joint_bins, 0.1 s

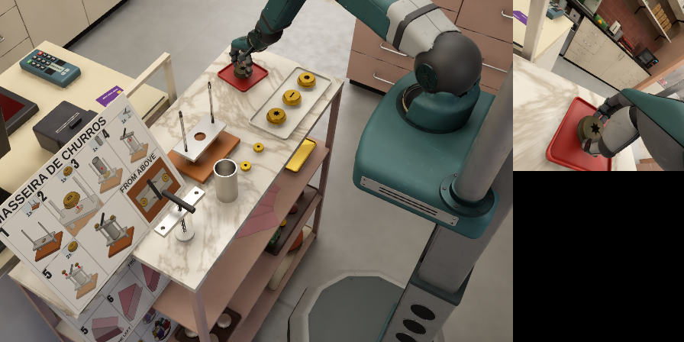R joints 25 78 73 -9 0, 662 -260 34, 0 0 -100, 91 -42 0, 41, tips 16 17 124, 21 74 125, 4 74 124. Torso joints 938. Base. Camera -27 812 1135, 32 -53 -78, -86 -51 0

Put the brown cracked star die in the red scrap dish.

128 128 128 128 128 114 128 121 129 128 132 128 128 131 128 128 128 128 128
